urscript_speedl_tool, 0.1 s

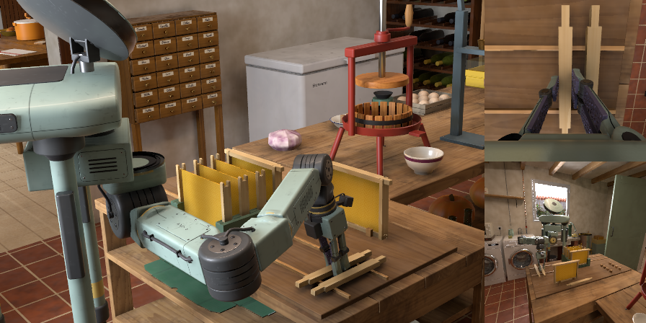R 174 724 1438, 20 97 16, 62 0 -78, 21. Base. Camera 1583, -2 31 95, 100 5 0

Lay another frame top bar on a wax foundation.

speedl(in_tool([0.015, 0.001, -0.055, 0.00, 0.00, 0.00]), a=5)
rq_move(254)
set_base([0.000, 0.000, 0.00])
